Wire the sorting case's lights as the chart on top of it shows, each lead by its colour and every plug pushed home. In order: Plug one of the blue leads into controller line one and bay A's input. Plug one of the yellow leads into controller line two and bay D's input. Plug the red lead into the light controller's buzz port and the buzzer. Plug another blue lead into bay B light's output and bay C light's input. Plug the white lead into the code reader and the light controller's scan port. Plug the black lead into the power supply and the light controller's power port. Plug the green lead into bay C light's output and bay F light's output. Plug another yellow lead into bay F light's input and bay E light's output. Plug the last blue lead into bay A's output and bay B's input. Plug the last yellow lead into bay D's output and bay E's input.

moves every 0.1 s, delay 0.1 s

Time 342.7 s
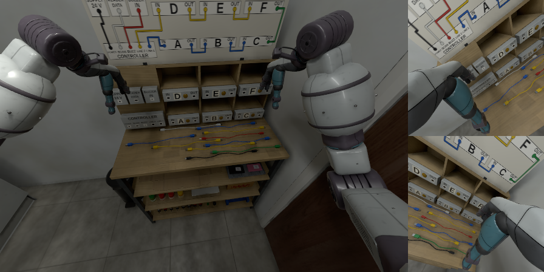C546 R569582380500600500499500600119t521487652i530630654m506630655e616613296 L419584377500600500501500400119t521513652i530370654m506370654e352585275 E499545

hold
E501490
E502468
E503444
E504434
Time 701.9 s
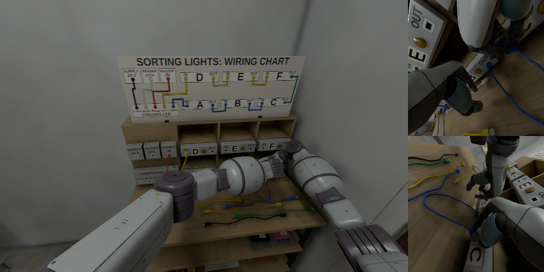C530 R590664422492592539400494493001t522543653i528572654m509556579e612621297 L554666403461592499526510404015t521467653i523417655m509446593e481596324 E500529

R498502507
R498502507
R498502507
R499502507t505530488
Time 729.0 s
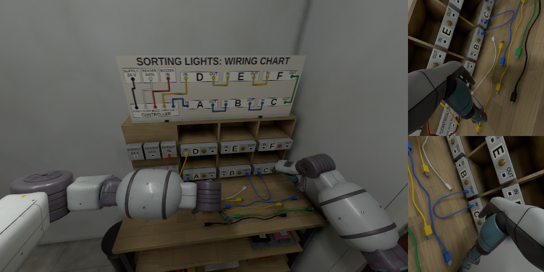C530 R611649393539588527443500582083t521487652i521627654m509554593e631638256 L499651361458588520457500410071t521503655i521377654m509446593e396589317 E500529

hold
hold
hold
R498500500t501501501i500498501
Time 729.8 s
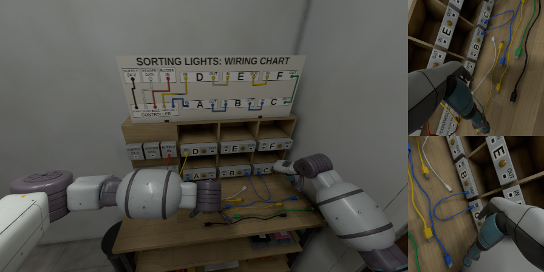C530 R607650394539588527444500583072t521493653i522616655m509554593e629639257 L499651361458588520457500410085t521514652i521371653m509446593e396589317 E500529

R479502501500501500500i500490500
R476503501t500504499i500490499
R474503501t500502498i500489493
R474503501499501500500t500505499i502490487
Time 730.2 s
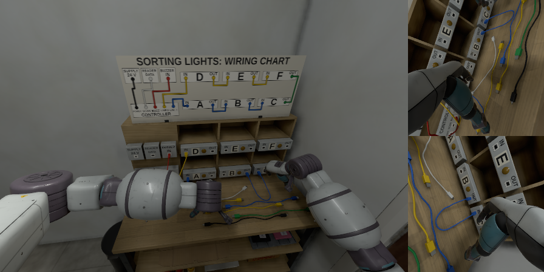C530 R598651394539588526445500583055t522502654i522602653m509554593e624641259 L499651361458588520457500410085t521514652i521371653m509446593e396589317 E500529

R474503501t500509500i503491484
R473503502500501500500t500509498i503492487
R473504501500501500500t500510492i501491493
R473502502t502511484i501491498
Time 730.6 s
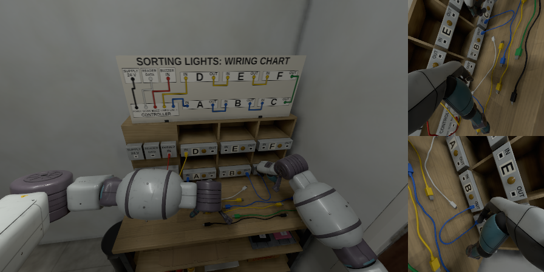C530 R586652395540588525446501584038t522514651i525590635m509554593e618644263 L499651361458588520457500410085t521514652i521371653m509446593e396589317 E500529

R474502502500501500500t502511482i500495500e481508507
R475504503t501509488i500496500
R477507505500501500500t500509495i500498500
R480511507500501500500t500509499
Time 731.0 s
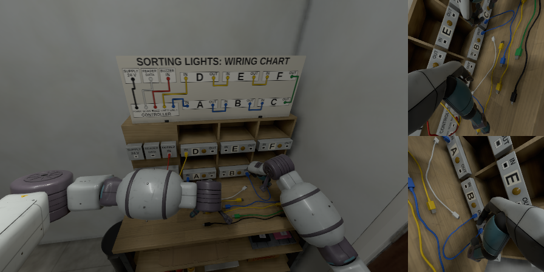C530 R576654396540588524447501585021t524527634i526583635m509554593e611647267 L499652361458588520457500410085t521514652i521371653m509446593e396589318 E500529

R482515508500501500500t500500501i500496499m500500499
R484517510500502500500t500499499i500499500m499500500
R484518510t500502499i500501500m500500501
R485518510501501500500i500498499m500500499
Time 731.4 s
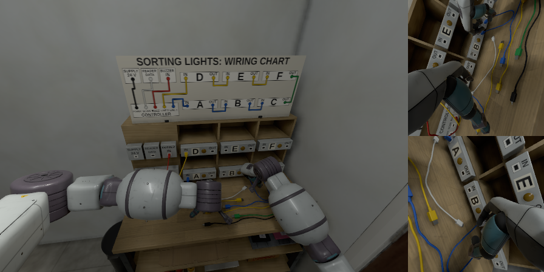C530 R569661400540589523449501586017t524530633i526582635m508554593e604649269 L499652361458588520457500410085t521514652i521371653m509446593e396589317 E500529

R485519510501501500500t501508497i501492497m501500496
R488519508t500501500i500501500m501500500
R492518505t500500501m500500502
R496517502
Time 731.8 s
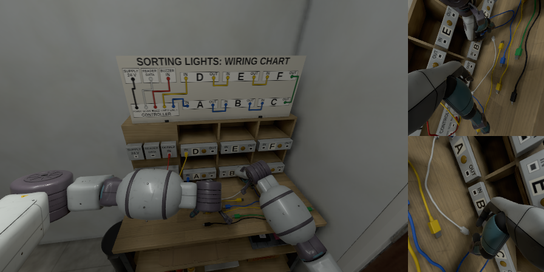C530 R564669404541588523450501587013t524534633i526581634m509554592e599651270 L499652361458588520457500410085t521514652i521371653m509446593e396589317 E500529

R500514501
R502510500 L500500500
R501507500
hold
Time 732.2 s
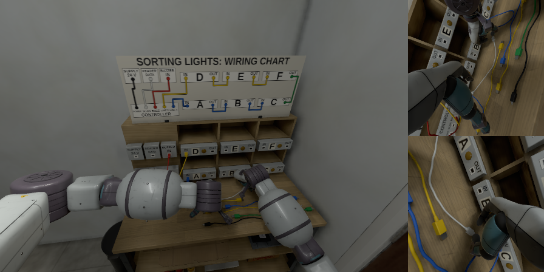C530 R564674404541588523450500587014t524534634i526583635m509554593e598652269 L499652361458588520457500410085t521514652i521371653m509446593e396589317 E500529

R500501500
hold
hold
R500501500
R500503499
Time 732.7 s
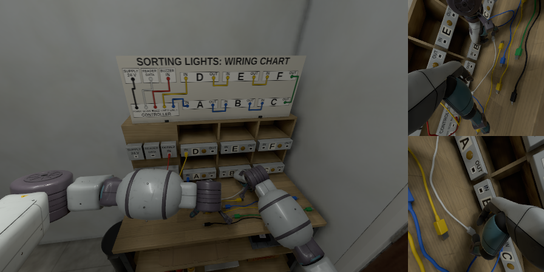C530 R564674404541588523450500587014t524534634i526583635m509554593e598652269 L499652361458588520457500410085t521514652i521371653m509446593e396589317 E500529

R500505499
R501505499500499500500
R501504499
R501504499
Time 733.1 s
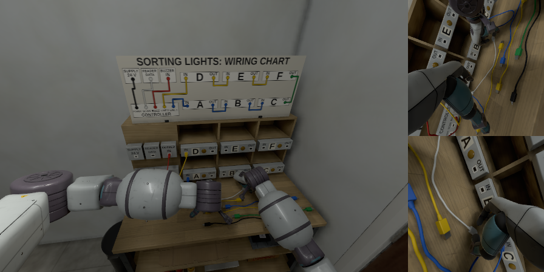C530 R564676403540588523449500586014t524534634i526583635m509554593e599653268 L499652361458588520457500410085t521514652i521371653m509446593e396589317 E500529

R500504500
R500504500
R500504500
R501503500
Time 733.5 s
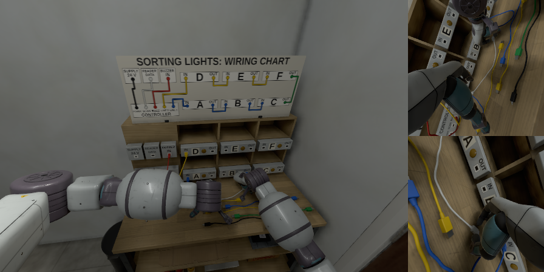C530 R564678403540588523449500586014t524534634i526583635m509554593e599653267 L499652361458588520457500410085t521514652i521371653m509446593e396589317 E500529

R500503500
R500503500
hold
Ri500500501
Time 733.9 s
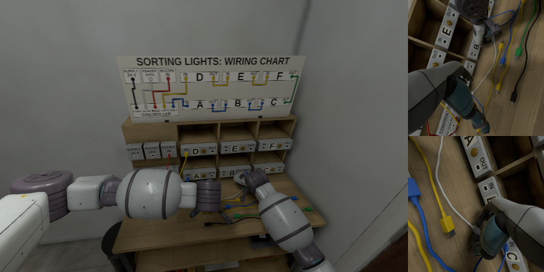C530 R564679403540588524449500586014t524534634i526583635m509554593e598653267 L499652361458588520457500410085t521514652i521371653m509446593e396589318 E500529

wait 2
Rt500504500i500497501
Rt500505500i500495501
hold
Ri501495500
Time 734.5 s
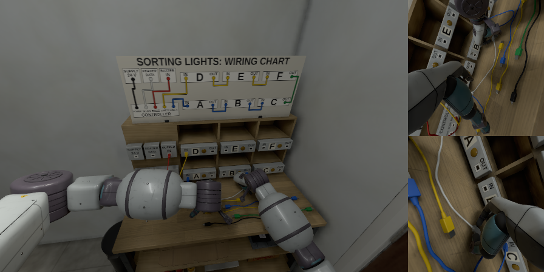C530 R564678404540588524449500586009t524537634i526580636m509554593e598653267 L499652361458588520457500410085t521514652i521371653m509446593e396589318 E500529

Rt500501500i501494500
Rt500501500
Rt500503500i500495500
Rt500500499i500499500
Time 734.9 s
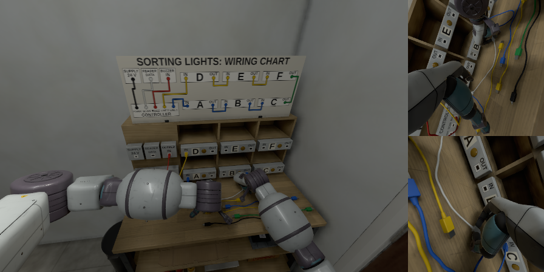C530 R564678404540588524449500586005t524539634i527574635m509554593e598653267 L499652361458588520457500410085t521514652i521371653m509446593e396589317 E500529

Rt500501499i500498499m500500499
Rt501502498i501497498m500499496
hold
Rt500503499i500496499m500500496
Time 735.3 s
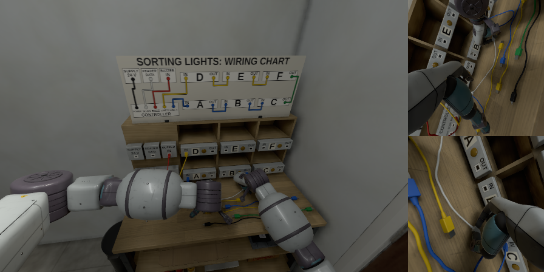C530 R564679403540588524449500586004t524539633i527574635m509554592e598653267 L499652361458588520457500410085t521514652i521371653m509446593e396589317 E500529

Rm500500496
Rm500500496
Rt500503499i501496499m500500496
Rm500500496
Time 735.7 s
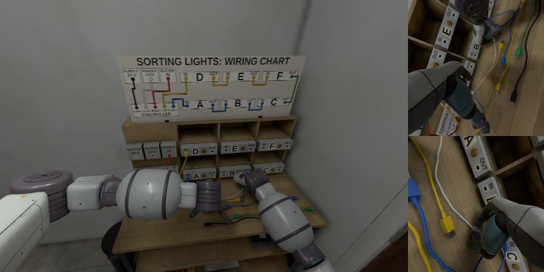C530 R564679403540588524449500586003t524540633i527573635m509554586e598653267 L499652361458588520457500410085t521514652i521371653m509446593e396589318 E500529

R500499499
R499497498m500501497
R499496499i500497499
R499496500t500502500i500498499m500501500
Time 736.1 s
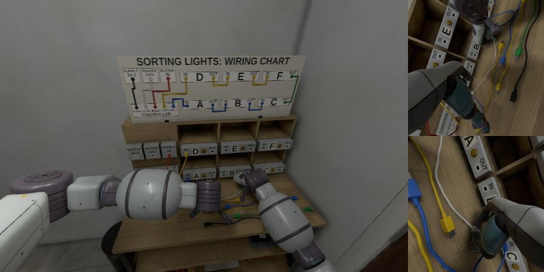C530 R564678403540588523449500586003t524540633i527572635m509555581e599653267 L499652361458588520457500410085t521514652i521371653m509446593e396589317 E500529

R500498500m500500502
Rm500500503
Rm500500503
hold
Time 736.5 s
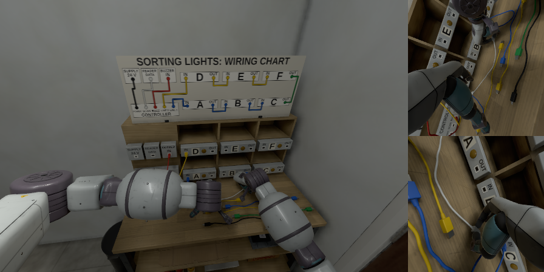C530 R564677403540588524449500586004t524539633i527572636m509555583e599653267 L499652361458588520457500410085t521514652i521371653m509446593e396589317 E500529

R499498499t500503499
R499496499t500503499i500497499m500500499
R498495499m500500498
R498494498t500503499
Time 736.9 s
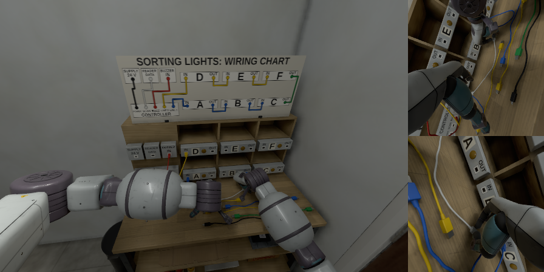C530 R564676403540588524449500586001t524542633i527570635m509555584e599653267 L499652361458588520457500410085t521514652i521371653m509446593e396589317 E500529

R498494498t500503499i500498499m500500498
R498493499t500503499i500497499m500500498
R498495499t500501501i500499501m500499510
R499497499t500503502i500497502
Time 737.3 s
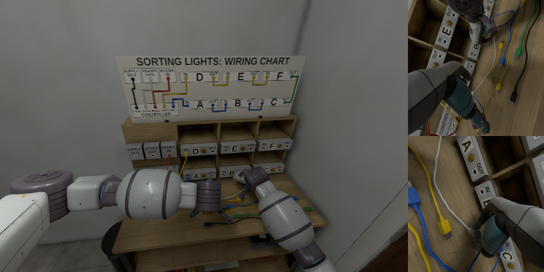C530 R563673402540588524449500586000t524545632i528567634m509555582e599653268 L499652361458588520457500410085t521514652i521371653m509446593e396589317 E500529

Rt500503502m500500509
Rt500504500
Rt500502500
R500501500501500501500t500499500i500501500
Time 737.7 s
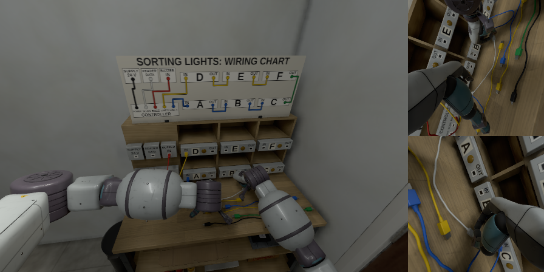C530 R562673402540588524449500586000t524548634i528566636m509554593e599653268 L499652361458588520457500410085t521514652i521371653m509446593e396589317 E500529

R501501500502500501500t500494501i499507500
R502501500502500501500t500488501i499514499
R502501501503501501500t500488500i498515499
R502503500503501502500t500492499
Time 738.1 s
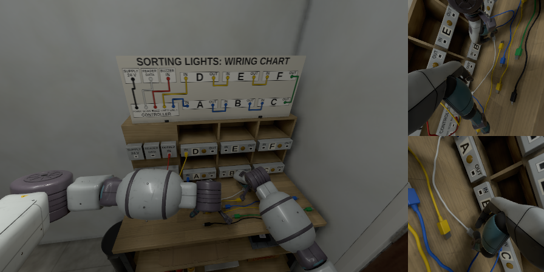C530 R563673402539588526450497586008t524538634i526578635m509554593e599653266 L499652361458588520457500410085t521514652i521371653m509446593e396589317 E500529

R502503500502501502500i499504500
R503501501502501501500
R503501501503501501500
R502502500
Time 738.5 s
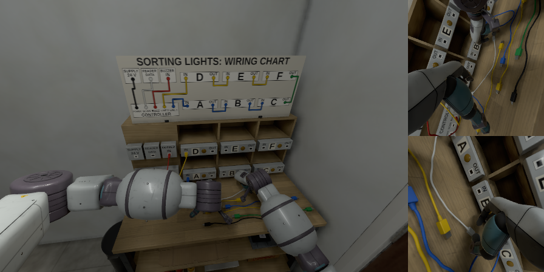C530 R564674402538588529451492587013t524535633i526582635m509554593e599654264 L499652361458588520457500410085t521514652i521371653m509446593e396589317 E500529

R501501500501500501500
hold
hold
hold
hold
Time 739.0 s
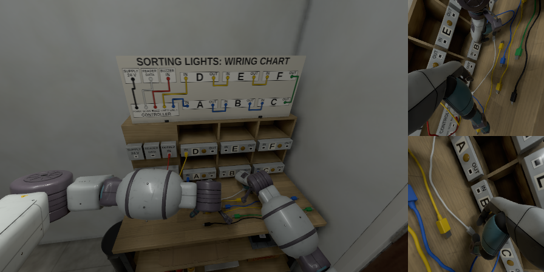C530 R564674402537588530451491587013t524534633i526582635m509554593e599655263 L499652361458588520457500410085t521514652i521371653m509446593e396589317 E500529

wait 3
R500502500
R500504500
R500505500
R500505499500499499500
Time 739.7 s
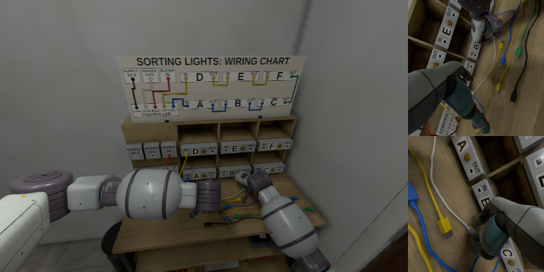C530 R564675402537588529451491587013t524534633i526582635m509554593e599655263 L499652361458588520457500410085t521514652i521371653m509446593e396589317 E500529

R500505499
R501505500
R500504500
R500503500
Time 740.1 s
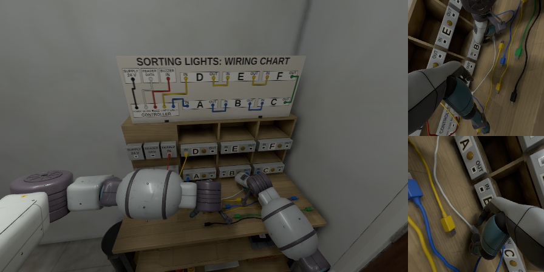C530 R564677402537588530451492587013t524534633i526582635m509554593e599655262 L499652361458588520457500410085t521514652i521371653m509446593e396589317 E500529

R500503500
R500503500
R500503500
R500503500
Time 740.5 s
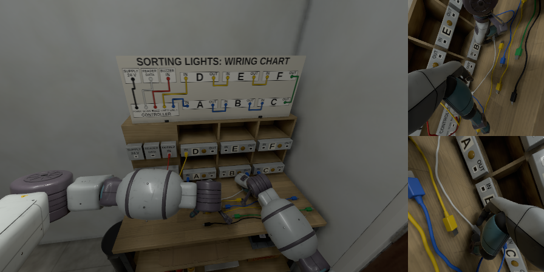C530 R564678402537588530451492586013t524535633i526582635m509554593e599655262 L499652361458588520457500410085t521514652i521371653m509446593e396589317 E500529

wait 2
R500502501
Rt501499501
Rt501501501i500498500
Rt501505500i501495500
Rt501504500
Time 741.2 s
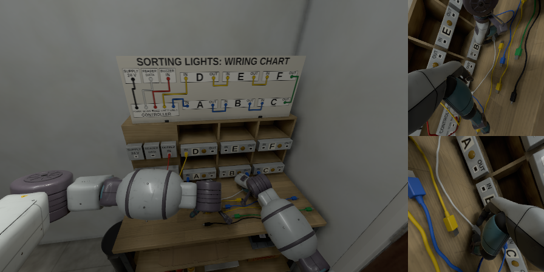C530 R564679402537588530450492586013t523535633i526582635m509554593e599655262 L499652362458588520457500410085t521514652i521371653m509446593e396589318 E500529

Ri501495500
Ri500495500
Rt500501500i500495500
Rt500502500i500495500
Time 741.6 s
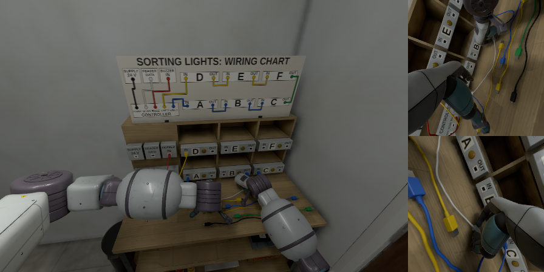C530 R564679402537588530450492586005t524539633i527575635m509554593e599655262 L499652361458588520457500410085t521514652i521371653m509446593e396589318 E500529

Rt500503500i500498500
Rt501500500
Rt501502499i501497498m500500497
Rt501502499m500499496
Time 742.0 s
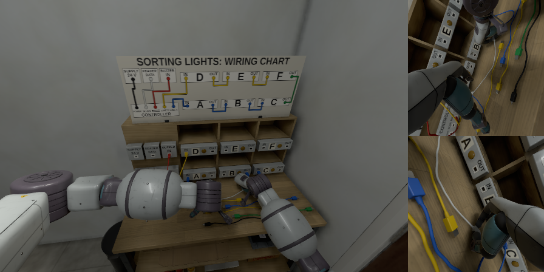C530 R564679402537588530451492586004t524539633i527574635m509554592e599655262 L499652361458588520457500410085t521514652i521371653m509446593e396589318 E500529

Rt501504499i501495498
R500500500m500500496
R500498500i500496499m500500496
R500496500m500500496
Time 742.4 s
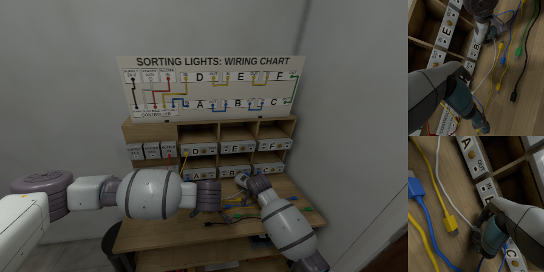C530 R564679402537588530451492587003t524540633i527573635m509554587e599655262 L499652361458588520457500410085t521514652i521371653m509446593e396589317 E500529

R500494500t500502499i500498499m500500496
R500494500t500501500
R500496500m500501499
R500498500m500501501
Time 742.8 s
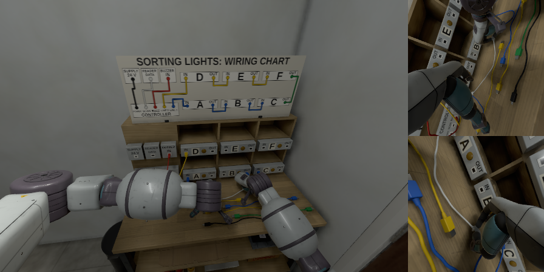C530 R564676402537588530451492586003t524539633i527573635m509554583e599655262 L499651361458588520457500410085t521514652i521371653m509446593e396589317 E500529

Rt500502499
hold
R500500500
hold
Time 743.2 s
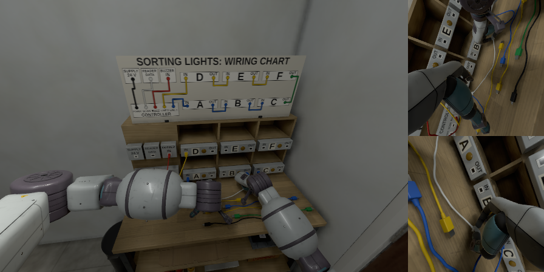C530 R564676402537588530451492587004t524539633i527573635m509555584e599655262 L499652361458588520457500410085t521514652i521371653m509446593e396589317 E500529

R500497500
R499495500
R499494500
R499495500
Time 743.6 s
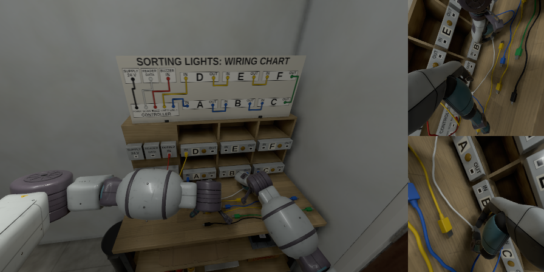C530 R564674402537588530450492586004t524539633i527573635m509555584e600655263 L499652361458588520457500410085t521514652i521371653m509446593e396589317 E500529

R499494500
R499494499
R499493499
R499493499
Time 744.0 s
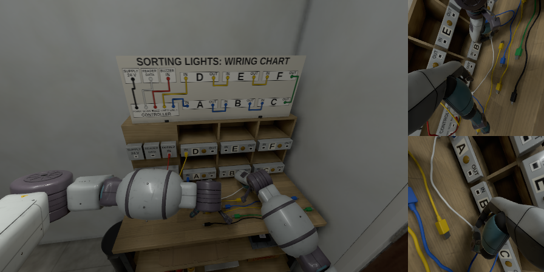C530 R564672402537588530451492587004t524539633i527573635m509555584e600654264 L499652361458588520457500410085t521514652i521371653m509446593e396589317 E500529

R499492499
R500493499
R501493499
R501493499
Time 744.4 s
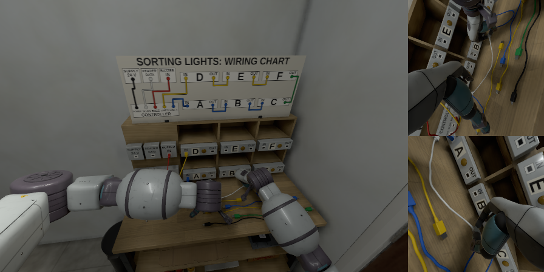C530 R564669402537588530450492586004t524539633i527573635m509555584e600654264 L499652361458588520457500410085t521514652i521371653m509446593e396589317 E500529

R500493499
R500493499
R500495499
hold
